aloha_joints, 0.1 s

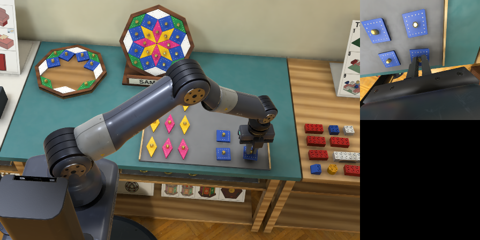R joints 66 69 55 0 56 -74, 298 -542 49, 0 0 -100, 13 -99 0, 11. Torso joints 530. Base. Camera -560 -291 1296, 61 0 -79, 5 -100 4
[1.157, 1.198, 0.967, 0.001, 0.973, -1.289, 0.10, 0.530, 0.000, 0.000, 0.000]

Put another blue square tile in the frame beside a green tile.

[1.132, 1.142, 1.038, 0.001, 0.959, -1.260, 0.00, 0.530, 0.000, 0.000, 0.000]
